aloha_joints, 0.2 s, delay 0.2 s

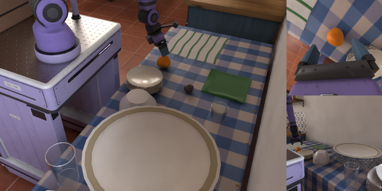R joints -53 43 -10 134 162 20 21, 573 264 116, 26 25 -93, 70 -72 0, 94. Camera 999 -835 821, -33 68 -65, 90 43 0
[-0.931, 0.759, -0.177, 2.345, 2.829, 0.341, 0.372, 1.00]

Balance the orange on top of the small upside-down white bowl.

[-0.958, 0.799, -0.208, 2.327, 2.786, 0.367, 0.429, 1.00]
